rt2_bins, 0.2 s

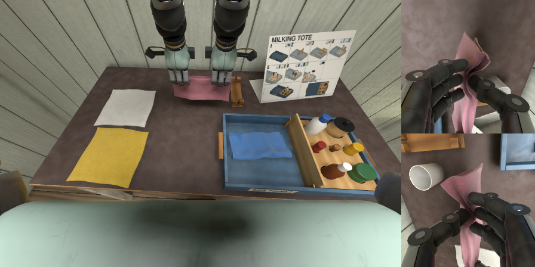R 584 -72 1020, 26 -2 -97, -96 6 -26, 5, tips 0 -8 143, 23 9 145, 0 15 147, -23 8 145. L 594 70 1017, 26 -2 -97, 96 -6 26, 5, tips 0 9 143, 23 -9 145, 0 -14 146, -23 -10 145. Base. Head 0 58. Camera 125 1 1367, 53 0 -85, 0 -100 0

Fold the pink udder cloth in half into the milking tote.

0 128 128 128 128 128 128 255 128 128 128 128 128 128 128 128 128 128 128 128 128 128 128 128 128 128 255 128 128 128 128 128 128 128 128 128 128 128 128 104 89 128 128 128
